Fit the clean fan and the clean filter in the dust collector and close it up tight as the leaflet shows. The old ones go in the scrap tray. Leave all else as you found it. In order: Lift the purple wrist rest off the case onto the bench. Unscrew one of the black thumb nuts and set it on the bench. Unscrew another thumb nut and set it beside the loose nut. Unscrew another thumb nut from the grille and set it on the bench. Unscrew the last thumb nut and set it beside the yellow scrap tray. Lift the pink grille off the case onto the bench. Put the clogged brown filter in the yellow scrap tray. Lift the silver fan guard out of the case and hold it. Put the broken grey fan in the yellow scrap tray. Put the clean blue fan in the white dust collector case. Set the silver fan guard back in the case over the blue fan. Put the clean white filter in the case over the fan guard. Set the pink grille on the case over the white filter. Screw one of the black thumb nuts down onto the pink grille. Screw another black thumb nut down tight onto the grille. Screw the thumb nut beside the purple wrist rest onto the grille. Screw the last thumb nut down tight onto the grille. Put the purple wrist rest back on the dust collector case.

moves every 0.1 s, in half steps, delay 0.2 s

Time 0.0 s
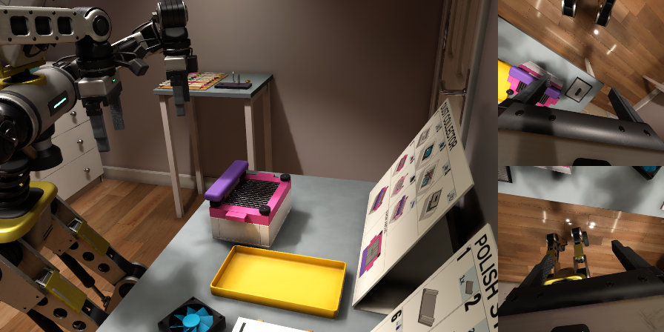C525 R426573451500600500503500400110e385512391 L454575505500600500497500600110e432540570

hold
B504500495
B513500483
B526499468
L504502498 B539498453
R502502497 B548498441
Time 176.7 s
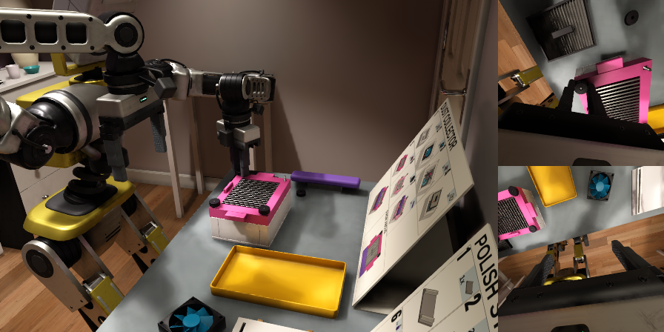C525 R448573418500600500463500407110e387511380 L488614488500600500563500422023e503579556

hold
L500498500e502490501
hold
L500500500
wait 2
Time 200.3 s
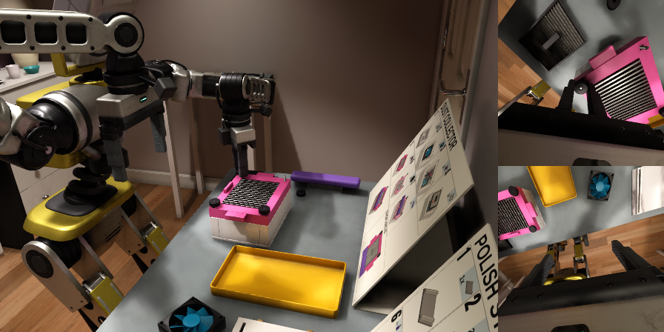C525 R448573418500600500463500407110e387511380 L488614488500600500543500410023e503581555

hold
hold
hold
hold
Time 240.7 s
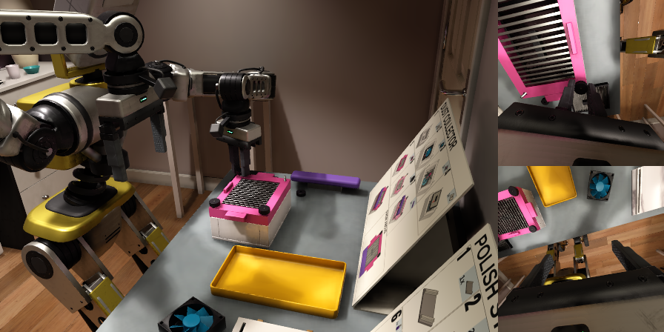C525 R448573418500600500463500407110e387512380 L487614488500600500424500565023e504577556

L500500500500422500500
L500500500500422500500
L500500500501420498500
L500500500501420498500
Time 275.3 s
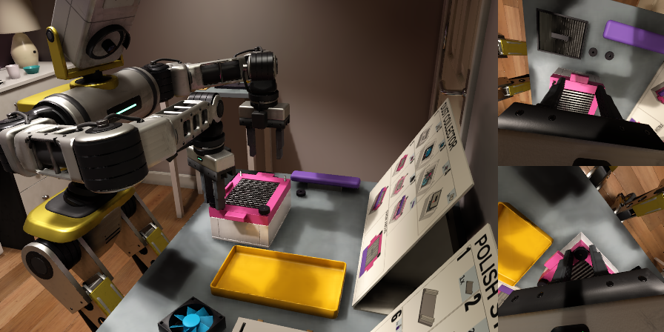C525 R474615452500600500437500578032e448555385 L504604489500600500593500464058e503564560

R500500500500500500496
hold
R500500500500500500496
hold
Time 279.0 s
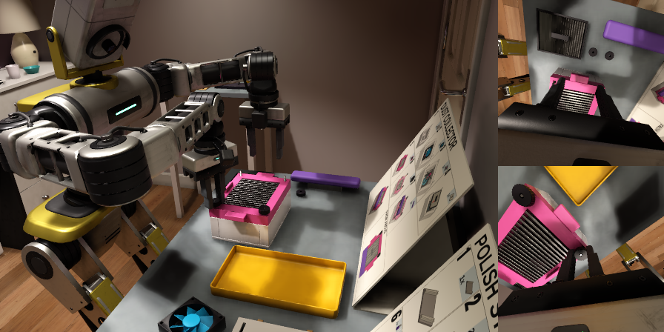C525 R474615452500600500430500428022e449559385 L504604489500600500593500464058e503564560

R500500500500422500500
R500500500500420500500
R500500500500420500500
R500500500502420501500
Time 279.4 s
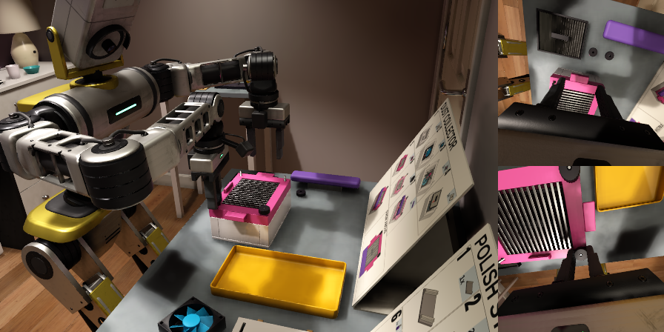C525 R474615452500600500483500402022e449561385 L504604489500600500593500464058e503564560

R500500500500420500500
R500500500500422500500
R500500500500432500500
R500500500500460500500
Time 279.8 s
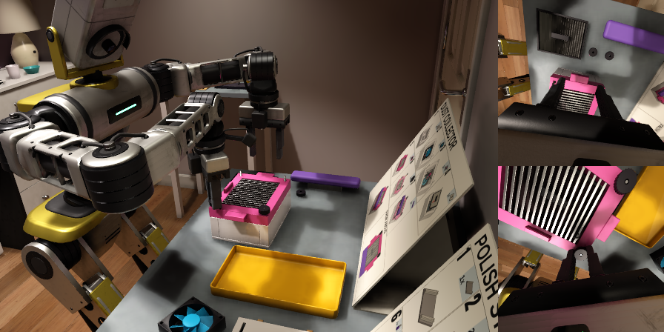C525 R474615452500600500535500406022e449562385 L504604489500600500593500464058e503564560

hold
hold
R500500500500500500500
hold
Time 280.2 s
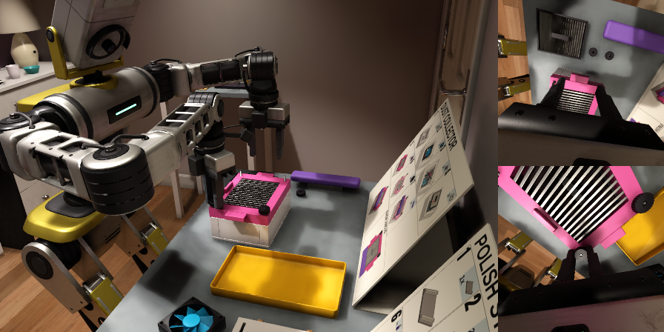C525 R474615452500600500563500422022e449563385 L504604489500600500593500464058e503564560

R500498500
hold
R500500500
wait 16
R500500500500500500515
R500500500500500500514
hold
hold
hold
hold
hold
hold
hold
hold
hold
R500500500500506500500
R500500500500528500500
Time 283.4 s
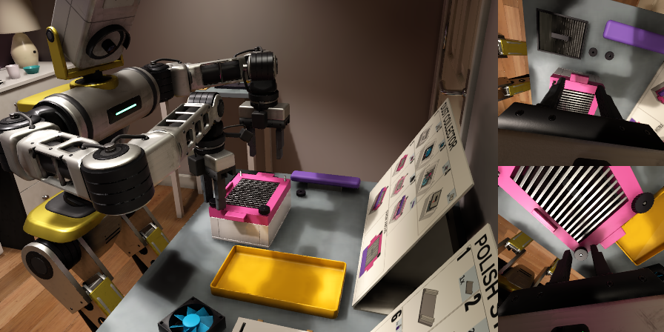C525 R474615452500600500563500422036e449563385 L504604489500600500593500464058e503564560

R500500500500550500500
R500500500500560500500
R500500500500562500500
R500500500500562500500
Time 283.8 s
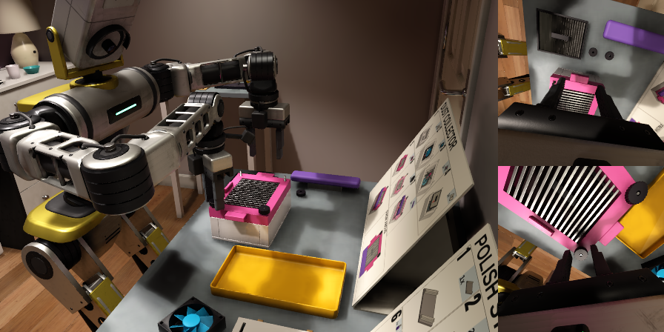C525 R474615452500600500546500411036e449563385 L504604489500600500593500464058e503564560

R500500500500562500500
R500500500500560500500
R500500500500560500500
R500500500500562500500
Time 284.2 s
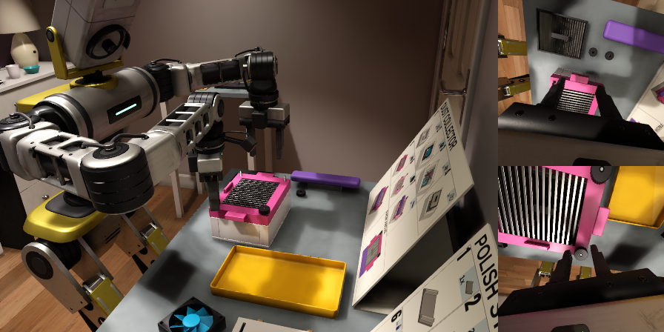C525 R474615452500600500501500400036e449562385 L504604489500600500593500464058e503564560

R500500500500562500500
R500500500500562500500
R500500500500560500500
R500500500500560500500
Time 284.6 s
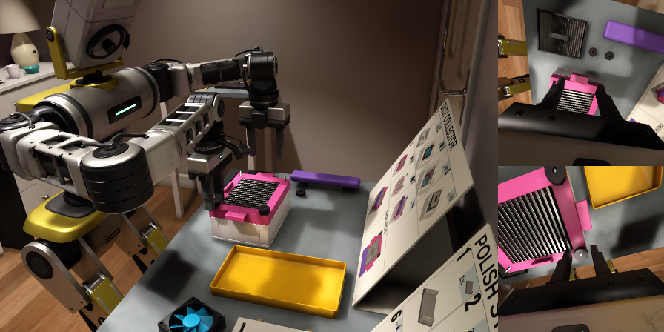C525 R474615452500600500456500410036e449562385 L504604489500600500593500464058e503564560

R500500500500562500500
R500500500500562500500
R498500499500562500500
R498500499500560500500
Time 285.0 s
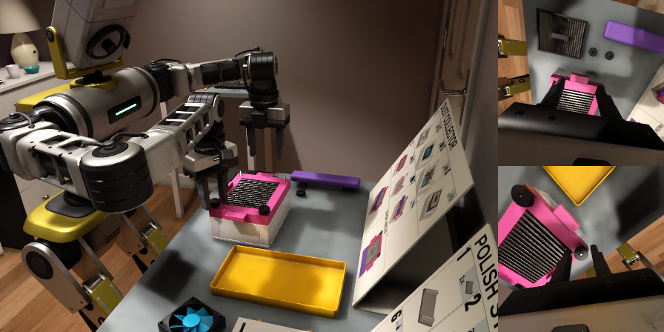C525 R474615452499600500420500439036e449562385 L504604489500600500593500464058e503564560

R500500500500560500500
R502500501500562500500
R500500500500562500500
R500500500500560500500
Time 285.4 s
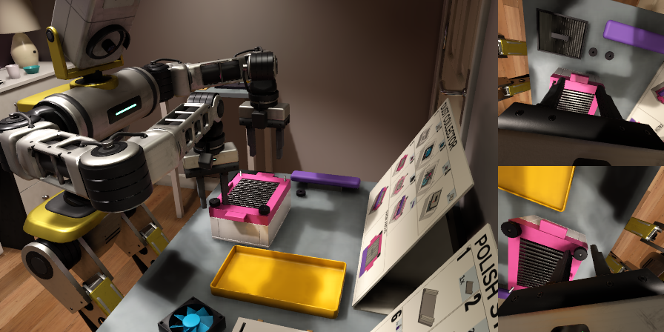C525 R474615452500600500402500481036e449562384 L504604489500600500593500464058e503564560

R500500500500560500500
R502500501500562500500
R500500500500562500500
R500500500500562500500
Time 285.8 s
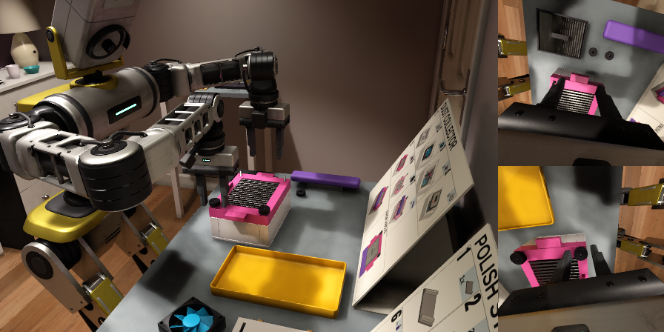C525 R474615452500600500404500527036e449561384 L504604489500600500593500464058e503564560

R500500500500562500500
R500500500500556500500
R500500500500532500500
hold
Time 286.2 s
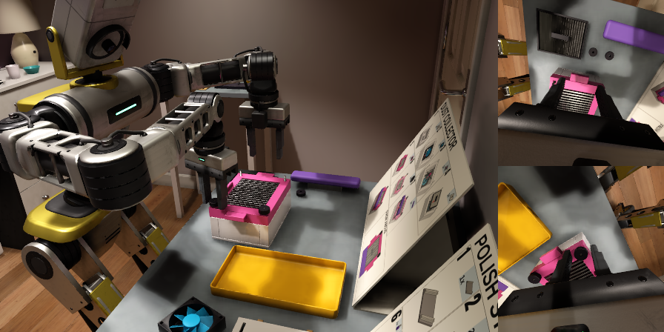C525 R474615452500600501427499568036e449561384 L504604489500600500593500464058e503564560

hold
hold
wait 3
R500500500500500500496
hold
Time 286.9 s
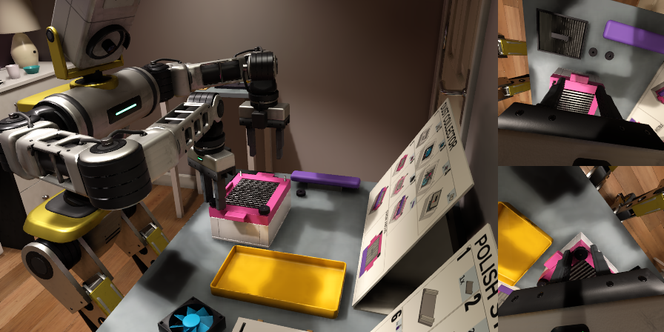C525 R474615452500600501437499578036e449561384 L504604489500600500593500464058e503564560

R500500500500500500496
hold
R500500500500500500496
hold
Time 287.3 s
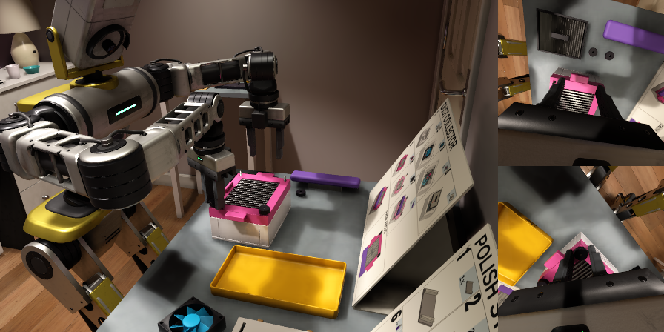C525 R474615452500600501437499578028e449561384 L504604489500600500593500464058e503564560

R500500500500500500496
hold
R500500500500500500496
hold
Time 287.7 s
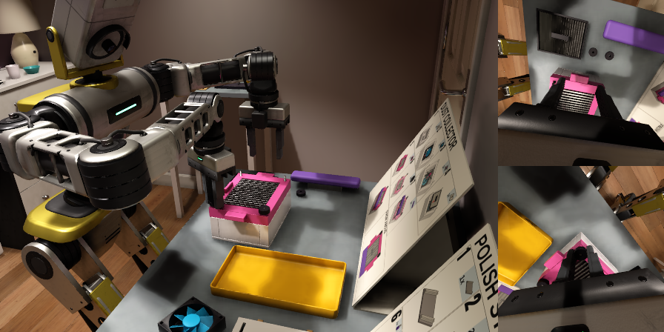C525 R474615452500600501437500578022e449561384 L504604489500600500593500464058e503564560

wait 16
R500500500500494500500
R500500500500464500500
R500500500500434500500
R500500500500422500500
R500500500500422500500
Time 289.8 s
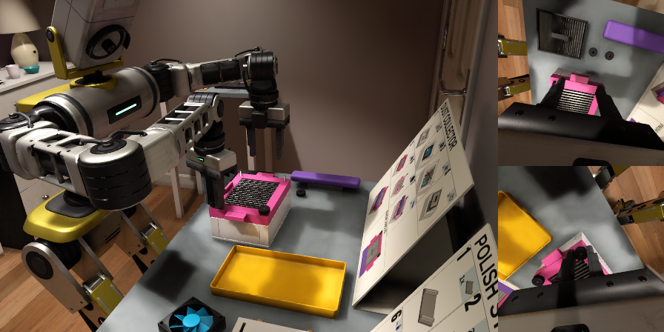C525 R474615452500600501424500565022e449561384 L504604489500600500593500464058e503564560

R500500500500422500500
R500500500500420500500
R500500500500420500500
R500500500500422500500
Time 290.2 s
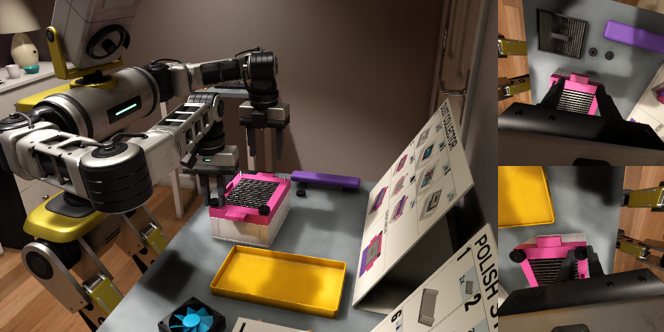C525 R474615452500600500401500511022e449562384 L504604489500600500593500464058e503564560

R500500500500422500500
R500500500500420500500
R500500500500420500500
R500500500500420500500
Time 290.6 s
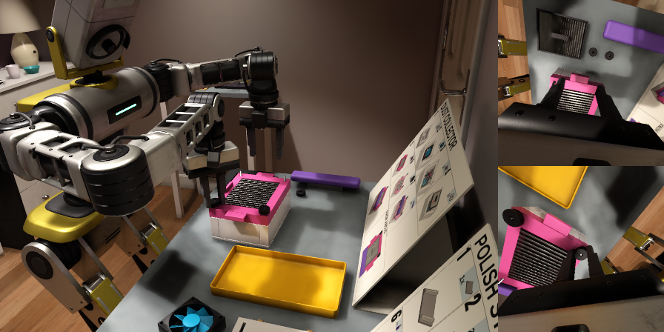C525 R474614452499600500412499453022e449563385 L504604489500600500593500464058e503564560

R500500500500420500500
R500500500500422500500
R500500500500422500500
R500500500500420500500
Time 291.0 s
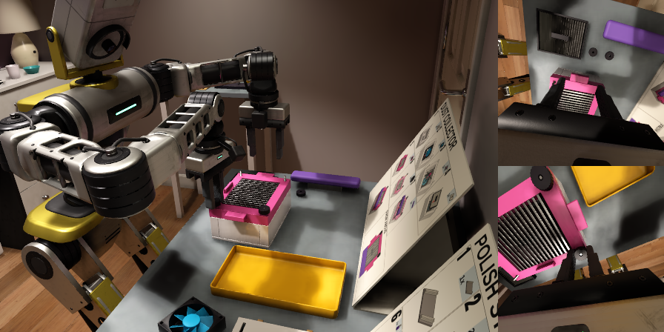C525 R474614452499600500447499415022e449564385 L504604489500600500593500464058e503564560

R500500500500420500500
R500500500500420500500
R500500500500420500500
R500500500502422501500
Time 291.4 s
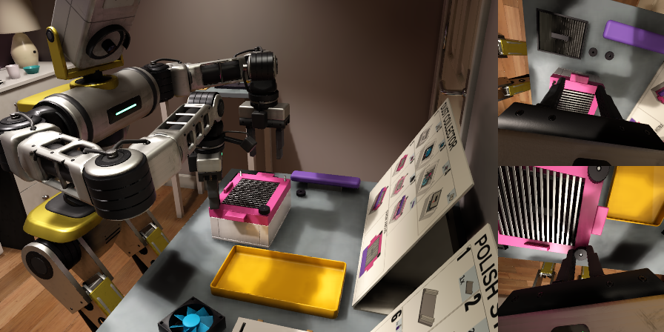C525 R474614452500600499511499401022e449565385 L504604489500600500593500464058e503564560

R500500500502430501500
R500500500500458500500
R500500500500484500500
hold
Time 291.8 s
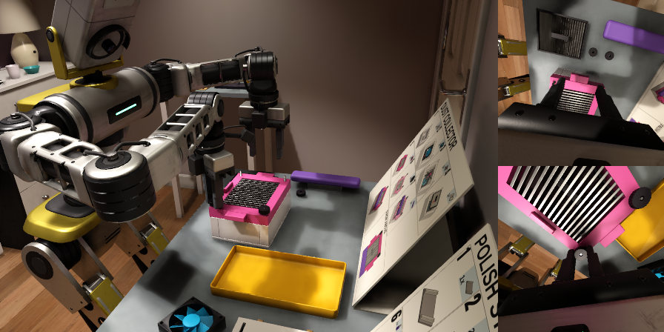C525 R474614452500600500561500421022e449566385 L504604489500600500593500464058e503564560

hold
hold
hold
R500498500
hold
R500500500
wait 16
R500500500500500500514
hold
hold
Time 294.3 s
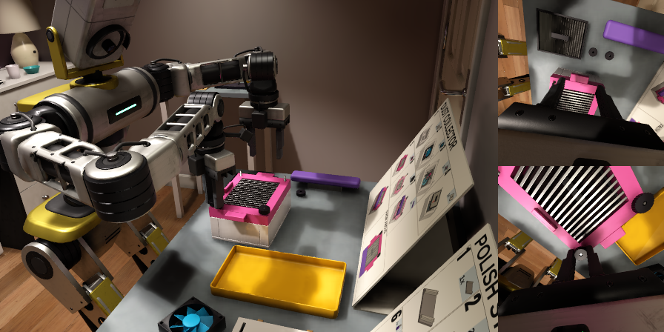C525 R474614452500600500563500422022e449566385 L504604489500600500593500464058e503564560

hold
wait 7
R500500500500508500500
R500500500500530500500
R500500500500552500500
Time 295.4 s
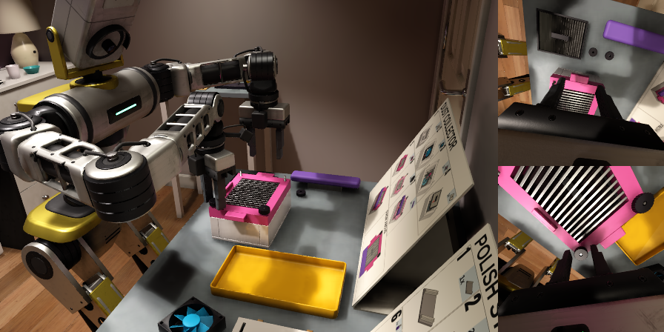C525 R474614452500600500563500422036e449566385 L504604489500600500593500464058e503564560

R500500500500560500500
R500500500500562500500
R500500500500562500500
R500500500500562500500
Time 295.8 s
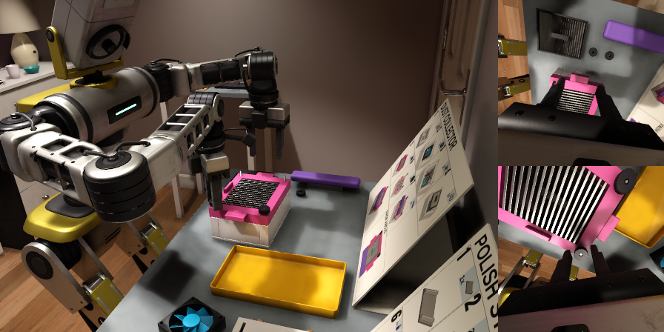C525 R474614452500600500529500404036e449566385 L504604489500600500593500464058e503564560

R500500500500560500500
R500500500500560500500
R500500500500562500500
R500500500500562500500
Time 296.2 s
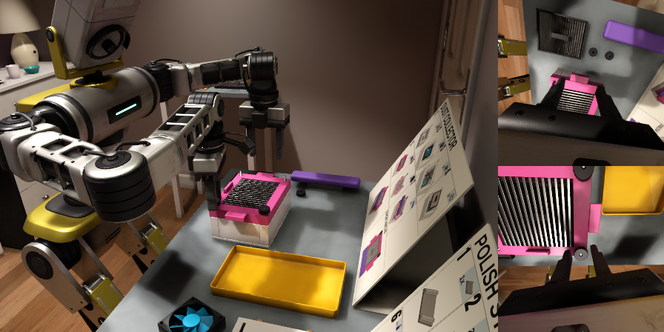C525 R474614452500600500483500401036e449566385 L504604489500600500593500464058e503564560

R500500500500562500500
R500500500500562500500
R500500500500560500500
R500500500500560500500
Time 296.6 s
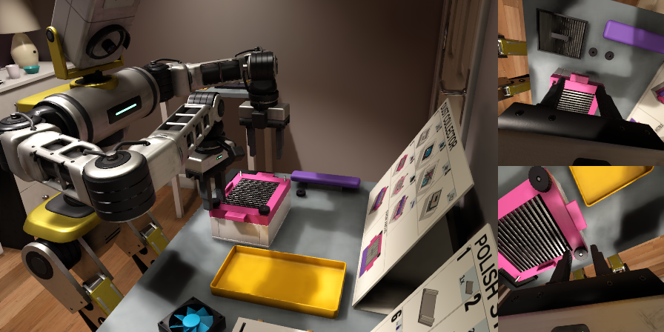C525 R474614452499600500440500420036e449565385 L504604489500600500593500464058e503564560

R500500500500562500500
R500500500500562500500
R500500500500560500500
R500500500500560500500
